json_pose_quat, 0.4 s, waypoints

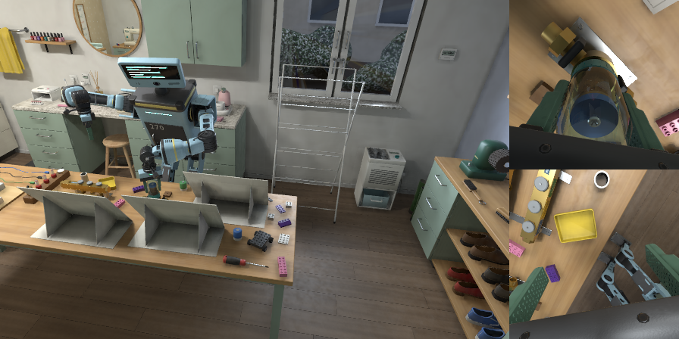R 406 -288 324, 0 -1 -100, -71 -70 0, 110. L 531 136 112, 0 0 -100, 60 -80 0, 56. Base. Camera 1709 948 1057, -84 -19 -52, -24 97 3
{"right": {"position": [0.406, -0.288, 0.324], "rotation": [0.002, 0.923, -0.386, 0.003], "gripper": 0.110}, "left": {"position": [0.531, 0.136, 0.112], "rotation": [0.000, -0.949, -0.316, 0.001], "gripper": 0.056}, "base": [0.000, 0.000, 0.000]}

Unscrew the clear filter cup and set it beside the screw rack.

{"right": {"position": [0.407, -0.288, 0.324]}, "left": {"position": [0.532, 0.136, 0.112], "rotation": [0.000, -0.731, -0.682, 0.001], "gripper": 0.047}}
